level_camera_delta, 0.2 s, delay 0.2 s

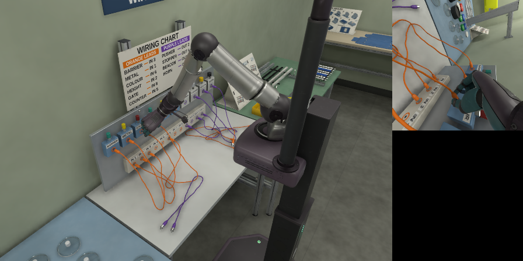R -238 814 1129, -45 81 38, -55 9 -83, 2, tips 13 34 125, 17 58 126, 6 45 62, -10 43 55, -22 42 51. Base. Camera 1055, 0 58 82, 100 0 0

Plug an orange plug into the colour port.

R493499507499495499498t503517494i502483494m500500500r500500500l500500500 B500500500
